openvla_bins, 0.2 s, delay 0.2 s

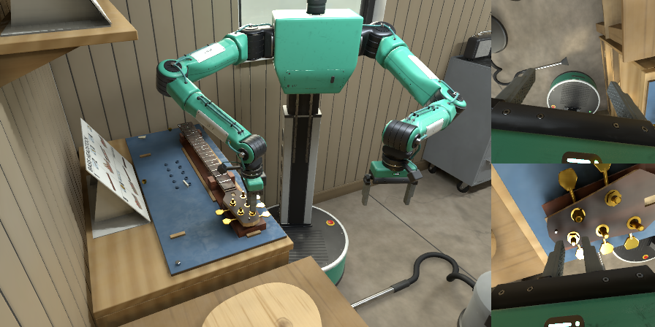R 20 135 1168, 1 85 52, -23 -50 83, 26. L 404 106 1028, 2 85 53, -100 2 1, 110. Base. Camera 833, -2 -85 -52

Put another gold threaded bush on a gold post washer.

86 122 135 127 119 122 61 128 128 128 128 128 128 255 128 128 128
